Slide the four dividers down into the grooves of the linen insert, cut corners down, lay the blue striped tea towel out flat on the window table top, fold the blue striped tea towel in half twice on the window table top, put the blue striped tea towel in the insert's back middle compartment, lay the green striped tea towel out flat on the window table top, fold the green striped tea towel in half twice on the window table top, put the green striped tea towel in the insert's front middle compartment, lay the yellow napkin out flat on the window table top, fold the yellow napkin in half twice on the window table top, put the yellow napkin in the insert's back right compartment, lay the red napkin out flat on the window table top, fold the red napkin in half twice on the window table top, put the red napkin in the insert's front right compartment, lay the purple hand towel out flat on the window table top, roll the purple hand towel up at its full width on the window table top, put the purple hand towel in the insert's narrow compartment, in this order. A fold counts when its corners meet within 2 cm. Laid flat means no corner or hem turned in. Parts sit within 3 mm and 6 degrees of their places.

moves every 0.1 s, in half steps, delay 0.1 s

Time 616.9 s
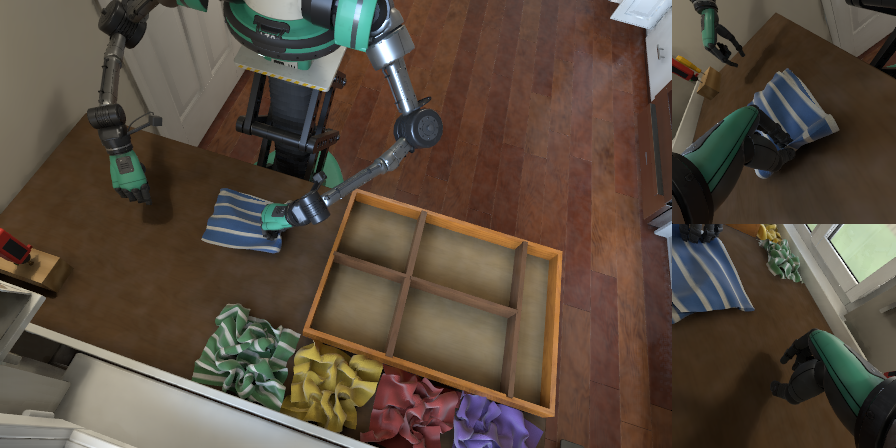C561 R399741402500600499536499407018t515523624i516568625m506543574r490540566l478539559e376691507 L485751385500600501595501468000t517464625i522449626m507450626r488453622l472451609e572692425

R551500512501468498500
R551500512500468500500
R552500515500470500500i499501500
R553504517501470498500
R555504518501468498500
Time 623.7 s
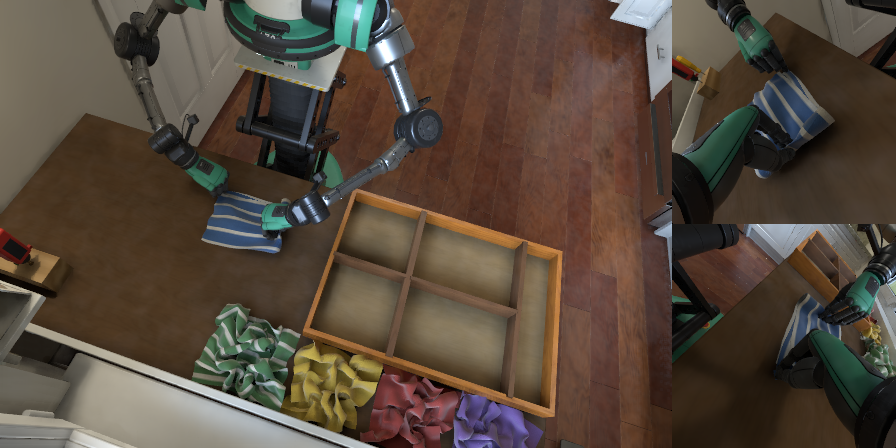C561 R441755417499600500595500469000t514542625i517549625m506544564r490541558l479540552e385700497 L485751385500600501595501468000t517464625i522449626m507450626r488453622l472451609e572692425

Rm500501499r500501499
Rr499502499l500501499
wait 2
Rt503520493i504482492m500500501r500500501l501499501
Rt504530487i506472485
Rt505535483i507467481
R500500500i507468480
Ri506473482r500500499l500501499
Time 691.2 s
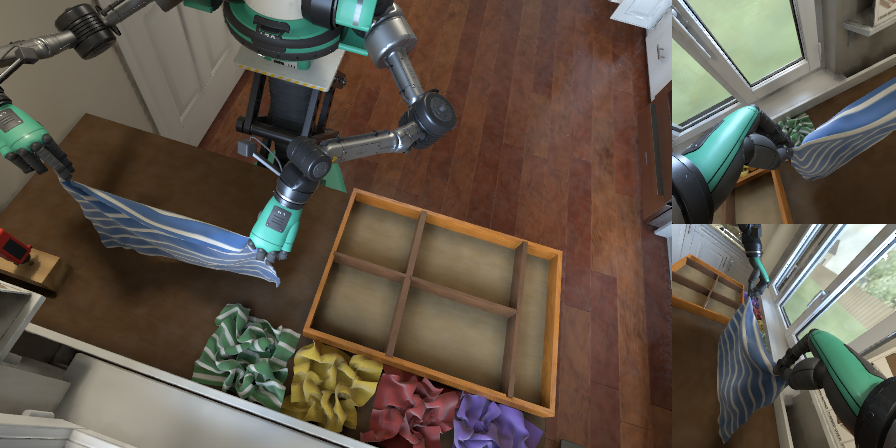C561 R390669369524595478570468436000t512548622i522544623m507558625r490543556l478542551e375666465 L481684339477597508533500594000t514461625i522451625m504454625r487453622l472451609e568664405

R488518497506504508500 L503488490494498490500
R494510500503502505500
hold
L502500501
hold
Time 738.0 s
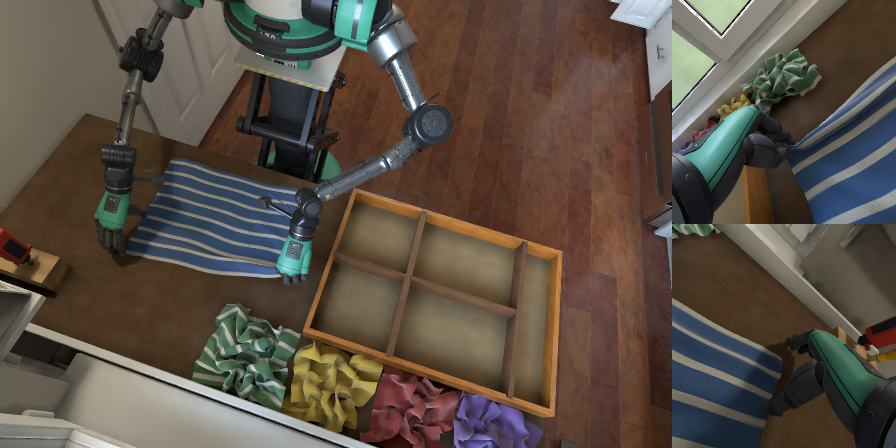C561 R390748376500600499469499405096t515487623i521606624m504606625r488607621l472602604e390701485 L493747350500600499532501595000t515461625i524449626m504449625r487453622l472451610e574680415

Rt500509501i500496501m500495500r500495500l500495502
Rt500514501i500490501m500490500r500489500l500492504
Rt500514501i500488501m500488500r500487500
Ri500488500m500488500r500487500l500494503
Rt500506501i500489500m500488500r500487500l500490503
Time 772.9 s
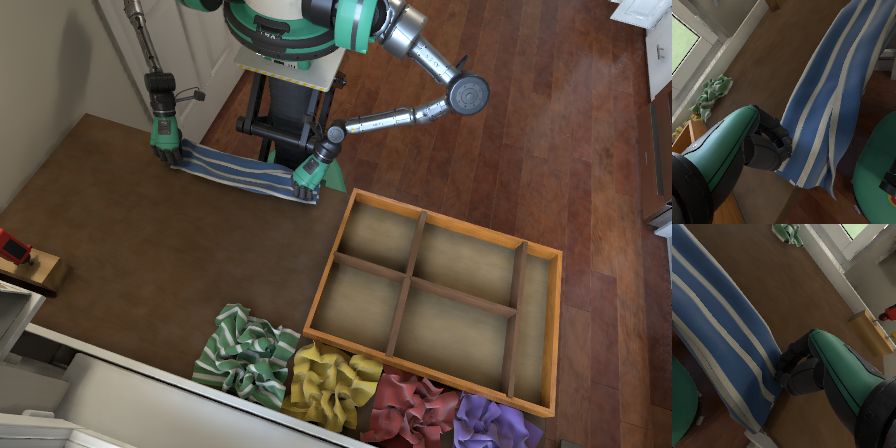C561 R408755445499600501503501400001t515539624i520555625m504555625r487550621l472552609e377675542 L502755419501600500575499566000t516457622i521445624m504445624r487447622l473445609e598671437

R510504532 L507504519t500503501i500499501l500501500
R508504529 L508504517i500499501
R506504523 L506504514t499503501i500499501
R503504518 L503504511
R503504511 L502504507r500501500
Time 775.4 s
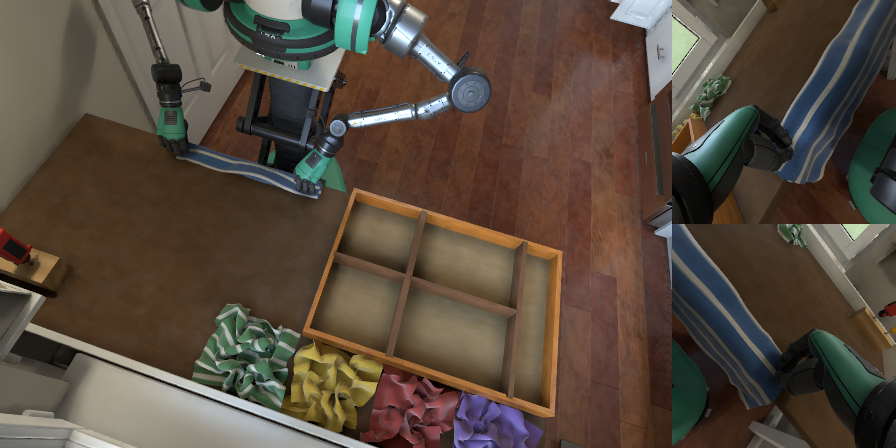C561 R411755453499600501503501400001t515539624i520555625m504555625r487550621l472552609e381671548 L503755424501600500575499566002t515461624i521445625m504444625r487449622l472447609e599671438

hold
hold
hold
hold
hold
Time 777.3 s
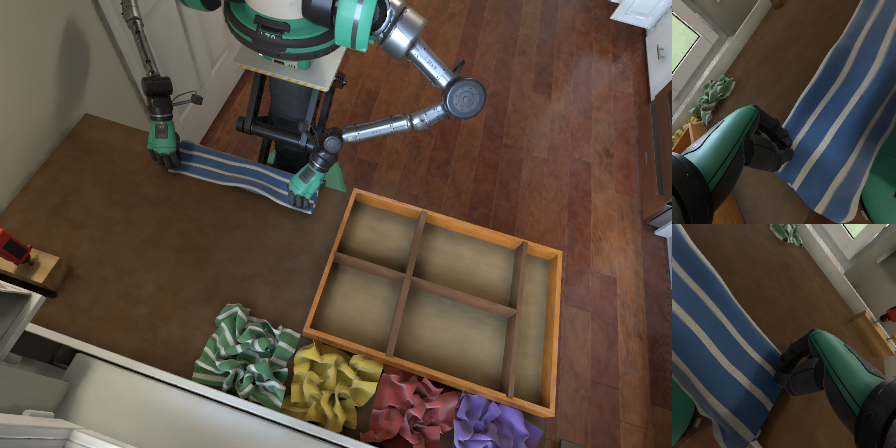C561 R407755439499600502503502400001t516538624i520553625m504554625r487550621l472552609e376677538 L499755410501600501575499566002t515462624i521446625m504445625r487449622l472447609e596673434

R485504458 L485504458
R485504458 L486504463
R485504458 L488504468
R485504458 L490504470
R482504460 L489504472
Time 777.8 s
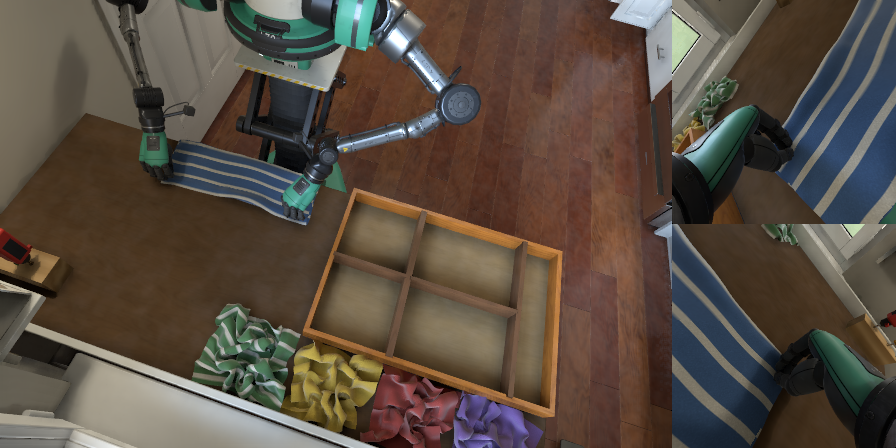C561 R403755429499600502503502400001t516538624i520553625m504554625r487550621l472552609e376683531 L495755401501600501575499566002t515462624i521446625m504445625r487449622l472447609e592676430

R482504460 L489504472
R484504460 L489504474
R485504458 L489504474
R485504458 L489504474
R483504458 L487504473
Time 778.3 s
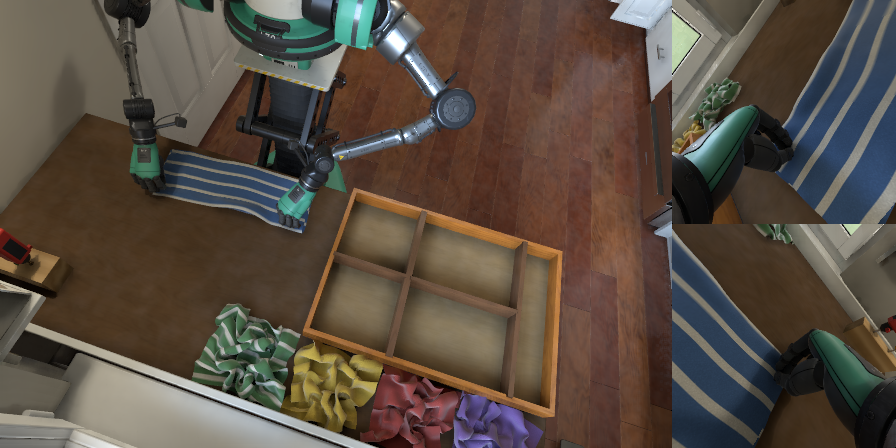C561 R399755419499600502503502400001t516538624i520554625m504554625r487550621l472552609e377688523 L492755395501600501575499566002t515462624i521446625m504445625r487449622l472447609e589677428

R484504460 L489504474
R482506460 L489504474
R484504460 L489504474
R486504463 L488504476
R488504468 L490504478
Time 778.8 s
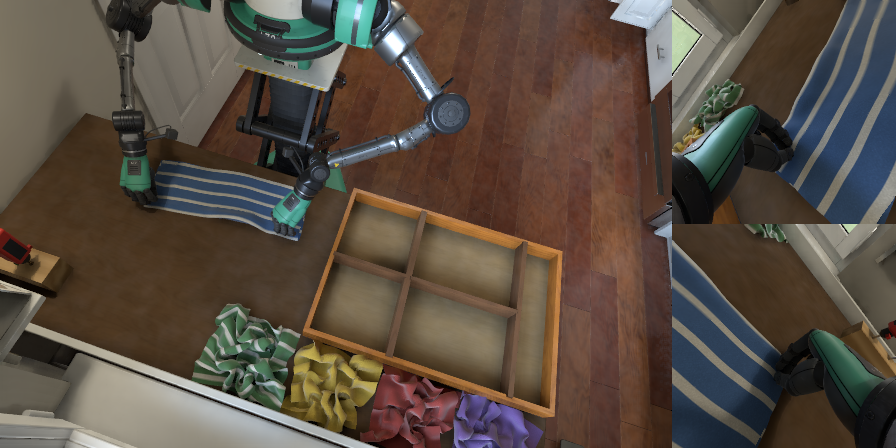C561 R395755409499600502503502400001t516538624i520554625m504554625r487550621l472552609e378692515 L489755389501600501575499566002t515462624i521446625m504445625r487449622l472447609e586679425

R489504474 L493504481
R491504481 L496504486
R495506488
L499504496
hold
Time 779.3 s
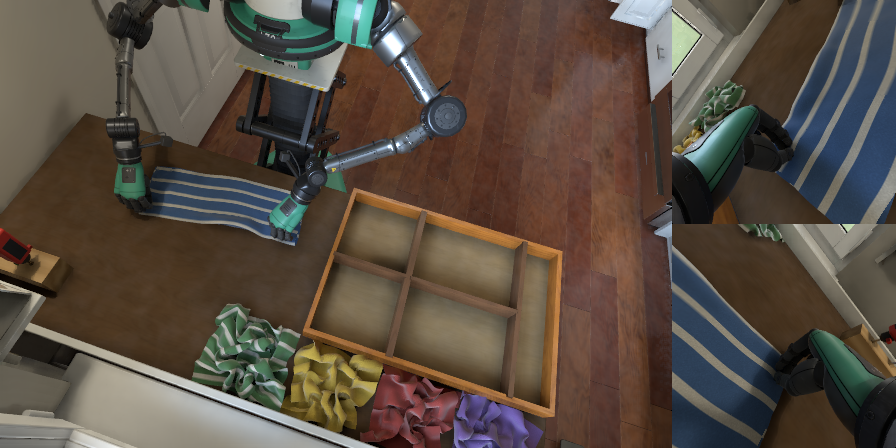C561 R393755403499600501503501400001t516538624i520554625m504554625r487550621l472552609e379694509 L488755386501600501575499566002t515462624i521446625m504445625r487449622l472447609e584680424

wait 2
R499494502498502499500 L500492500
R499480502498504499500 L500480500500502500500
R501464498498508499500 L499464496499508502500
R502456494498512499500t500498500i501503500m500504500r501507500l500507500 L497456495498514501500t500502500i500498500m500497500r500493500l500492500
R505460491498514499500 L491458493498522501500
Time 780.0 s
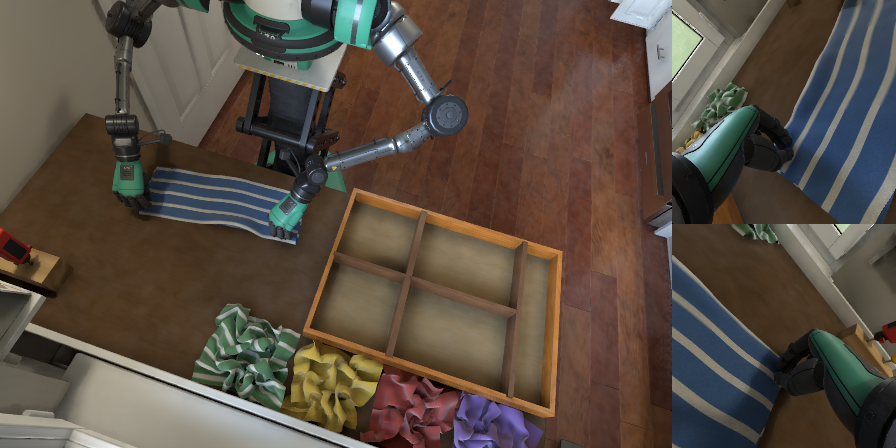C561 R393752403499600500500500400003t515537624i520555625m504555625r487550621l472552609e378694510 L487751385500600501577499564003t515462624i521444625m504444625r487449622l472447609e585678423

R506468487498516499500r500507500 L488466490500528500500r500494500l500495500
R506476485501518498500i500501500l500504500 L487474488502530501500l500498500
R507478483500520500500 L485478485502530501500
R507478483500520500500 L485478487500532500500
R508478486500518500500 L485476487500532500500
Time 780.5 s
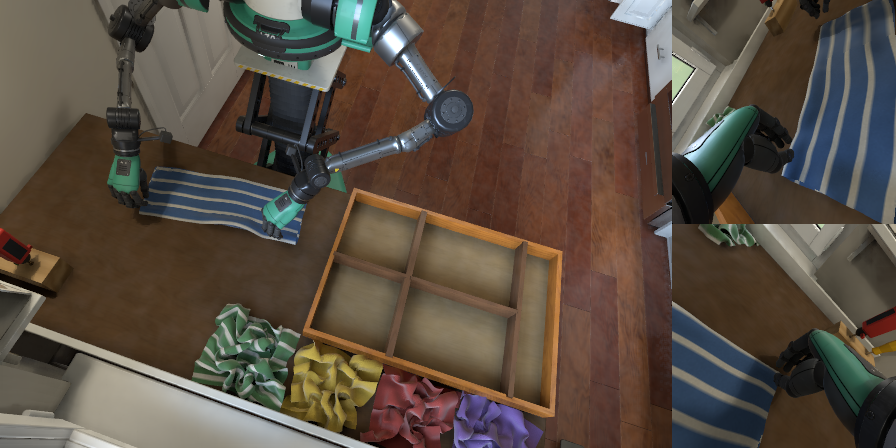C561 R394744400500600499485499401008t515536624i521558625m504558625r487558621l472561609e380696508 L485743383500600500589500545007t515464624i521442625m504441625r487441622l472439609e584673420

R508478486500518500500 L485478487500530500500
R506478485500520500500 L485480487500530500500
R506478485502520501500 L485480487500532500500
R506478485500518500500 L485478487500532500500
R506478485500518500500 L485476487500530500500
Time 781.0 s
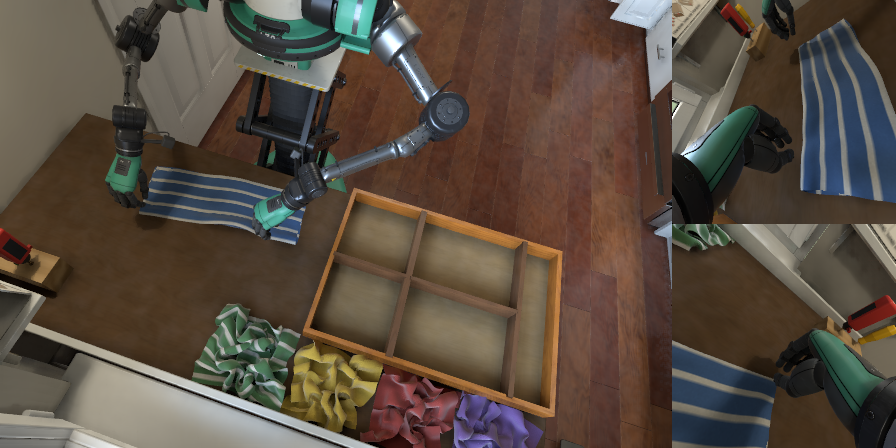C561 R396737396500600500466500406008t515536624i521558625m504558625r487559621l472561609e385700501 L480737379500600500599500515007t515464624i521442625m504441625r487441622l472439609e579671414

R507476483500520500500 L483476487500530500500
R507476483500520500500 L482478489500532500500e472494480
R506478485499518502500 L484478489502532501500
R505482489501516502500 L488480490502526501500
R505484491500514500500 L490484491500520500500
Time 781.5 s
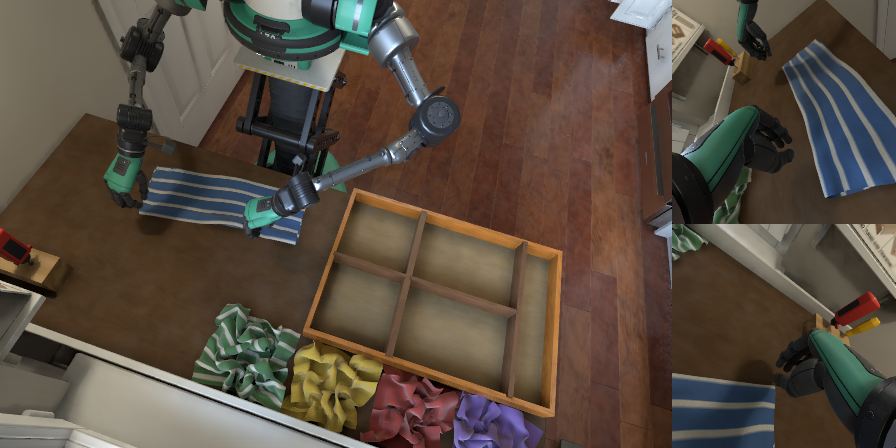C561 R398732392500600499452499412008t515536624i521558625m504558625r487559621l472561609e388702495 L476731377500600500599500490007t515464624i521442625m504441625r487441622l472439609e573670410

R502488492500510500500 L493490496500516500500
R502490494500506500500 L494492498500512500500
hold
hold
hold
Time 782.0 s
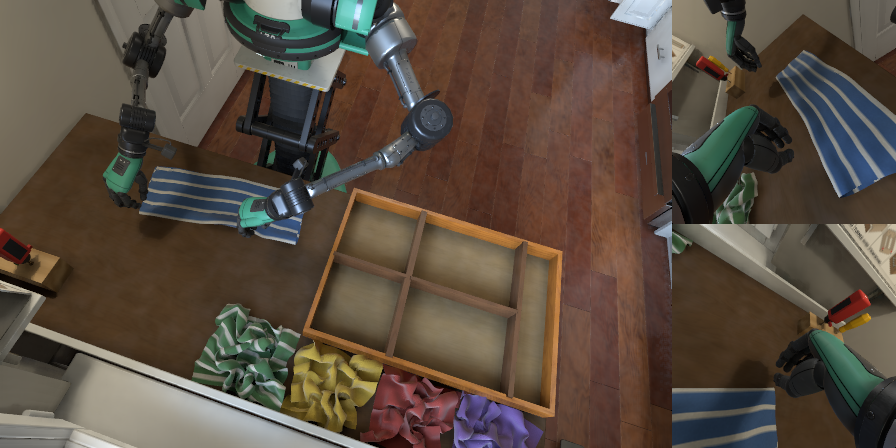C561 R398729390500600500445500416008t515536624i521558625m504558625r487559621l472561609e390703491 L475729375500600500597500477007t515464624i521442625m504441625r487441622l472439609e569670408

B496500500
B483500500
R501498502 L501498502 B467500500
B455500500
B451500500
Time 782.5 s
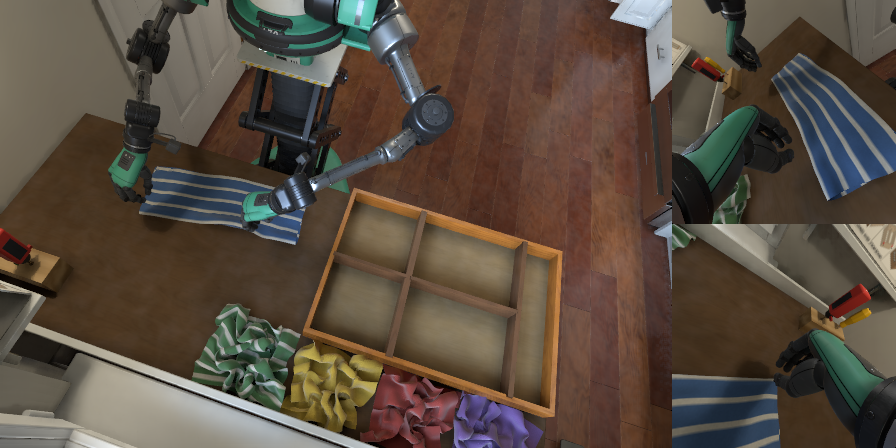C561 R401730398500600500445500416008t515536624i521558625m504558625r487559621l472561609e392703497 L477730383500600501597500477007t515464624i521442625m504441625r487441622l472439609e571670414

B455500500
B468500500
B485500500
hold
hold
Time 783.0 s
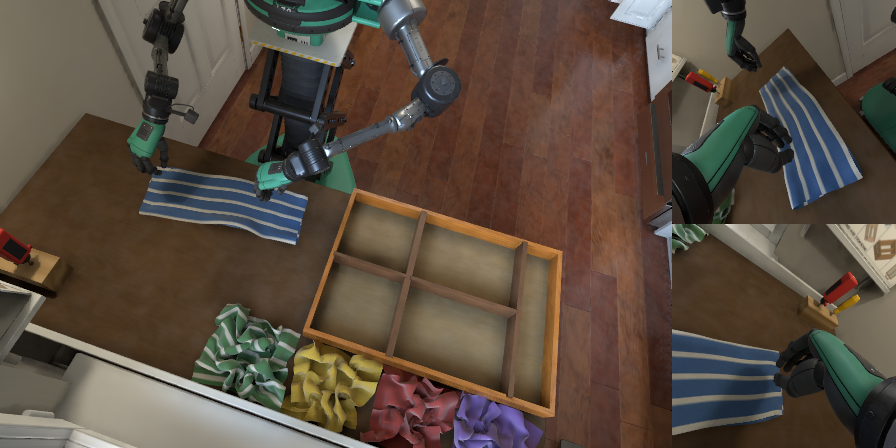C561 R407729415500600499445499416008t515536624i521558625m504558625r487559621l472561609e398703515 L483728400500600500597500477007t515464624i521442625m504441625r487441622l472439609e577670432

hold
hold
hold
hold
hold
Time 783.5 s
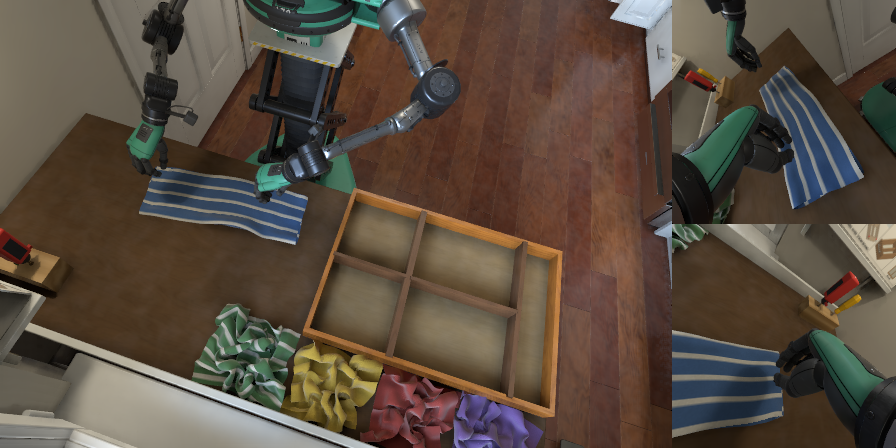C561 R407729415500600499445499416008t515536624i521558625m504558625r487559621l472561609e398703515 L483728400500600500597500477007t515464624i521442625m504441625r487441622l472439609e577670432

hold
R500510500e511518499 L500510500e498530506
R501528502e519544499 L499528502e497566510
R501550502e525566499 L501550502502500499500e495592511
R500558500502500501500e525572499 L500558500e495594509
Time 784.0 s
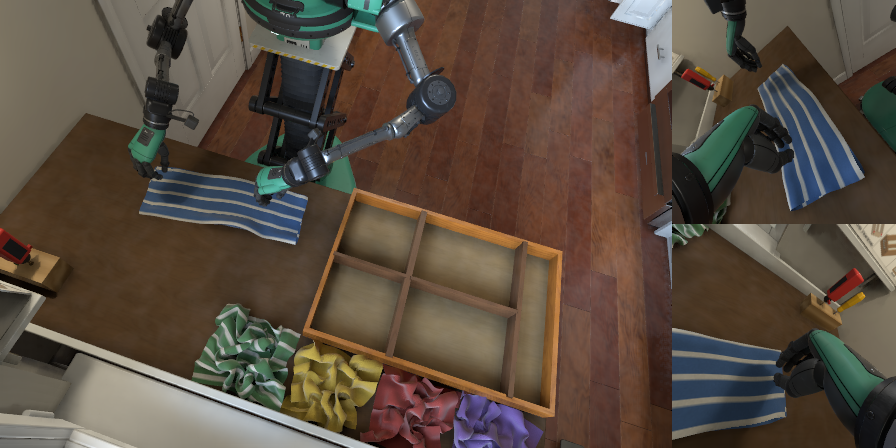C561 R407734415500600500446500416008t515536624i521558625m504558625r487559621l472561609e400707515 L482733400500600501597500477007t515464624i521442625m504441625r487441622l472439609e577676433

R499556498e523568498 L501556498e495588509
R500546500e518562497 L500546500e496576505
R500538500e518560497 L499538502e497570503
R502532501e518560495 L500532500e498568501
R500520500498500499500e517558490 L500520500498500501500e498564499
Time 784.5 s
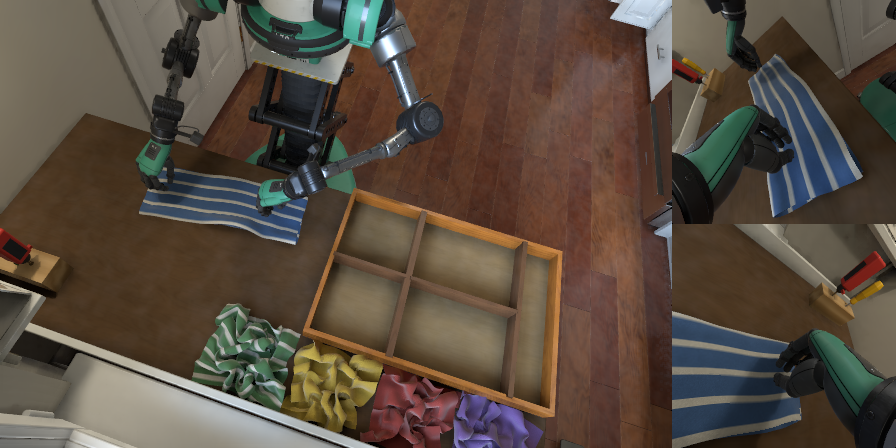C561 R406747414500600500446500416008t515536624i521558625m504558625r487559621l472561609e405724515 L483746400500600501597500477007t515464624i521442625m504441625r487441622l472439609e576698435

R500504500e517536492 L501504498e498540501
hold
hold
hold
hold
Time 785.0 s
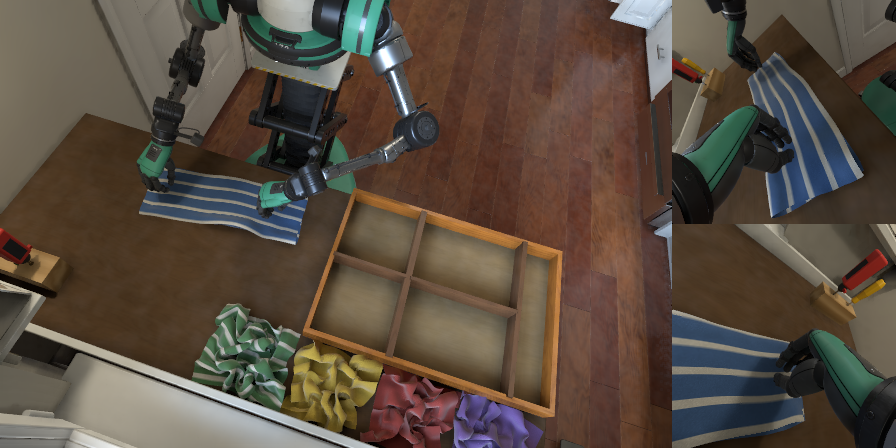C561 R406748414500600499446500416008t515536624i521558625m504558625r487559621l472561609e408731514 L483747399500600500597501477007t515464624i521442625m504441625r487441622l472439609e576707435

R501512498 L500510500
R500520500 L500518500501500498500
R502524501502500501500 L499522502
R502522501 L499522502498502499500
R502522499 L500522500
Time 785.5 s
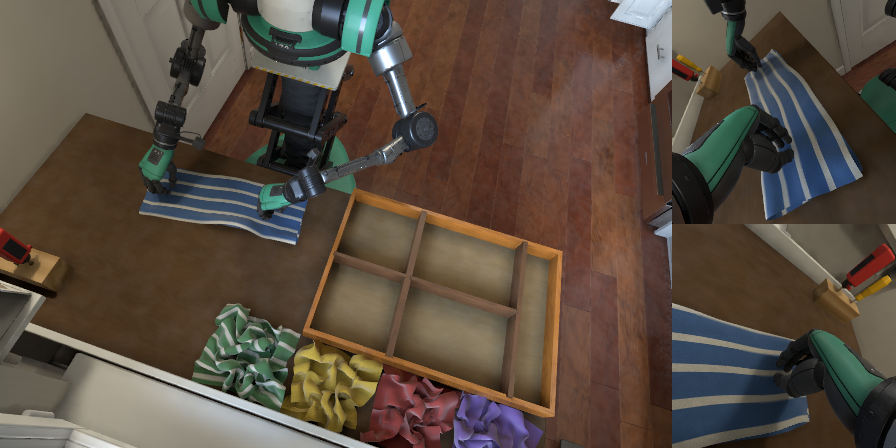C561 R407752414500600500445500416008t515536624i521558625m504558625r487559621l472561609e409732514 L483751399500600500597500477007t515464624i521442625m504441625r487441622l472439609e575707436

R501522498 L502522501
R500514500 L502514501501500498500
hold
hold
L500500500
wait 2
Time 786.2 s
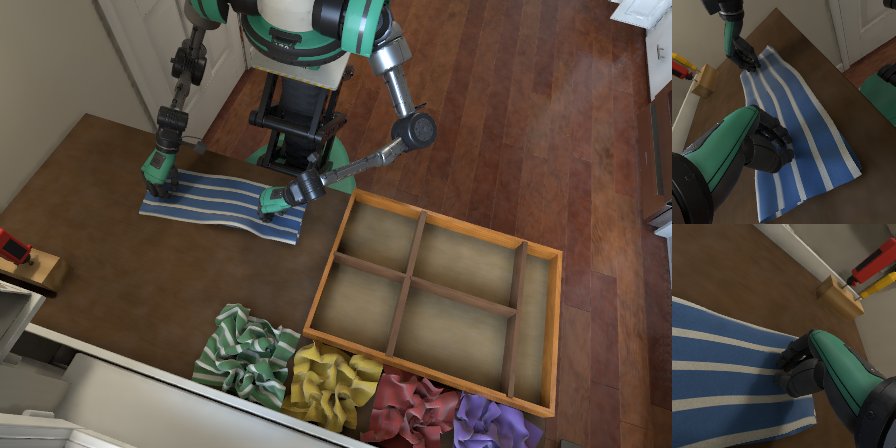C561 R407755414500600500446500416008t515536624i521558625m504558625r487559621l472561609e409732515 L483754399501600500597499476007t515464624i521442625m504441625r487441622l472439609e575708436

hold
R500502500
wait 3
L500502500
L500504500
R499504502t499500501
L500504500
Ri499500501
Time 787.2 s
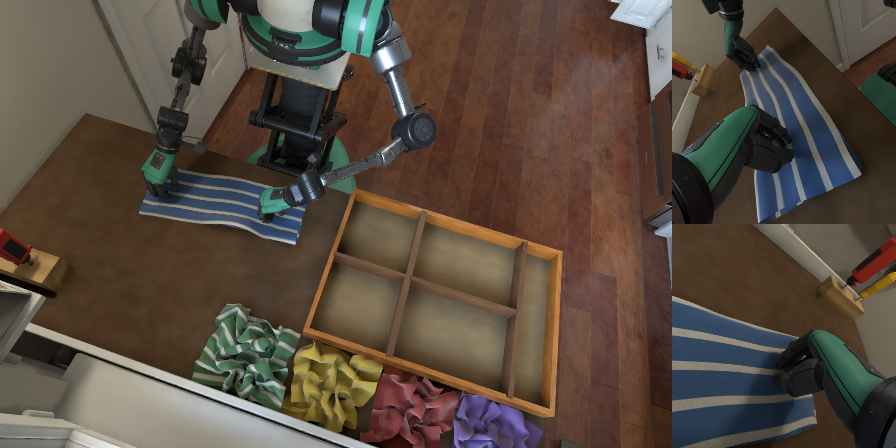C561 R407755414500600500446500416007t515536624i521558625m504558625r487559621l472561609e409732516 L483755399501600500597499476007t515464624i521442625m504441625r487441622l472439609e574709436

R500504500502502501500t499499500
Rt499498500
hold
hold
R499504496500496500500i501501500 L501502504500496500500i501499501
R498504487500494500500 L501504511500492500500
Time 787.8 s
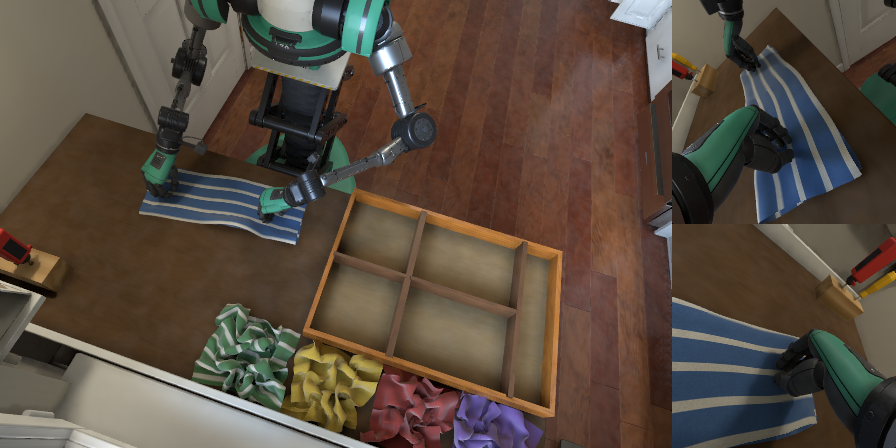C561 R407755414500600500445500417008t515535625i520558626m504558625r487559621l472561609e410732515 L483755399501600500597499476007t515464624i521442625m504441625r487441622l472439609e574709436

R498504477500492500500i501502500 L501504517500486500500
R499504468500488500500 L502504521500482500500
R498502462500486500500i500503500 L503504526500478500500
R497502458498484501500 L503504528500474500500i500497500
R500502456498484501500t502501499 L500504529500472500500
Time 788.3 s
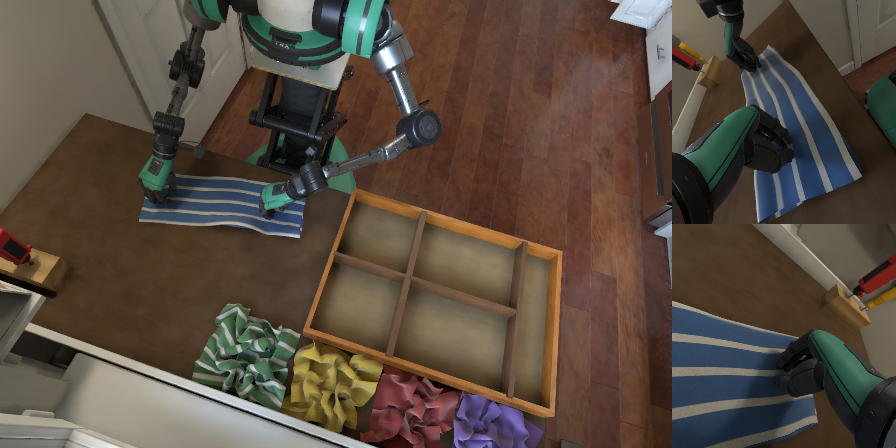C561 R406755408500600501452500412009t514534625i521558625m504558625r487559621l472561609e409731510 L483755403500600500599499489007t515464624i521443625m504441625r487441622l472439609e579709440

R502502457498484499500 L500504531500474500500
R504502457498484499500 L497502532502474501500i500497501
R506502456498484499500t501501500 L496504530502474501500
R508502457498484501500 L494504529501472498500
R508502457498484501500i500501501 L494504529501472498500t501501501
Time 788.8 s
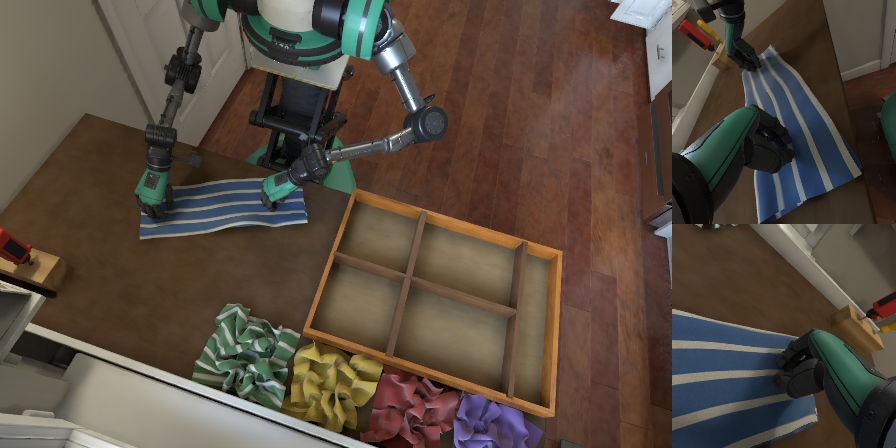C561 R407755397499600499465499406009t515535624i521559625m504558625r487559621l472561609e408729502 L483755411500600500599500513008t515464624i521442625m504441625r487441622l472439609e584710444

R510502459498484499500 L491504531500474500500
R513502460498484499500 L487504530500474500500i500498501
R516502459498484499500 L485504529500474500500
R516502459498484499500t501501501 L485504529502472501500
R517502461498484499500 L484504527502472501500
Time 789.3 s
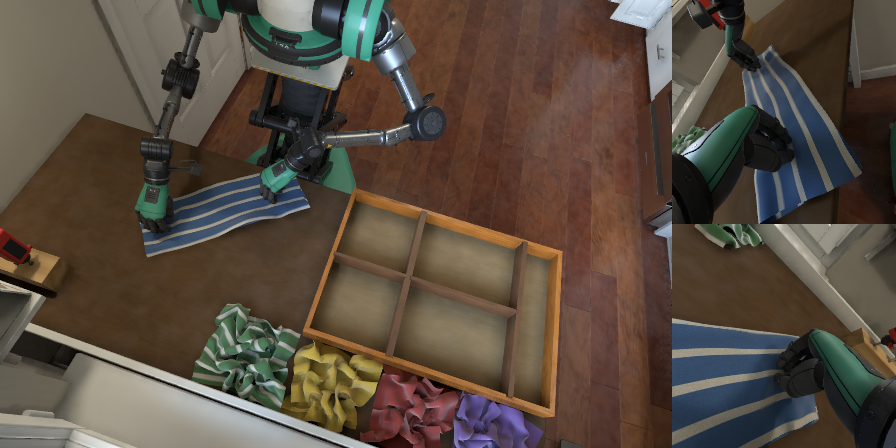C561 R410755386499600498479498402008t515535624i521558625m504558625r487559621l472561609e408725493 L480755418500600500593500536008t515465625i521442625m504441625r487441622l472439609e584713449

R519502462498484501500 L482504526501474498500
R521504462499484502500i501500500 L480504526501474498500
R523504463500484500500i500499500 L478504525500474500500t501501500
R524502465498484499500 L478504525500472500500
R524502465498484499500 L477504523500472500500
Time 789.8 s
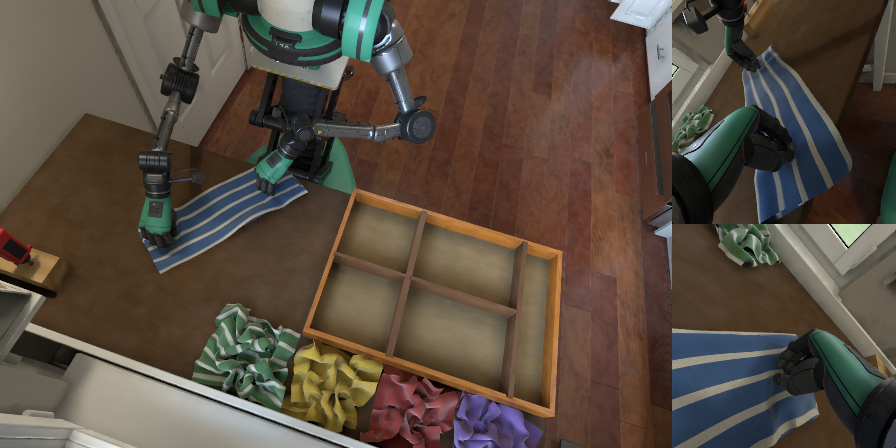C561 R415755376499600498494498400008t515536625i521559626m504558625r487559621l472561609e410721484 L476755424500600500582500557008t515465625i521442625m504441625r487441622l472439609e579720453

R526502466498484499500t501500499 L475504522501474498500
R528502468498484499500 L474504520501474498500t500500499
R529502471498484499500 L472504519500474500500
R529502471498484499500 L472502517500472500500i501498501
R531502471498484499500 L470502517500472500500
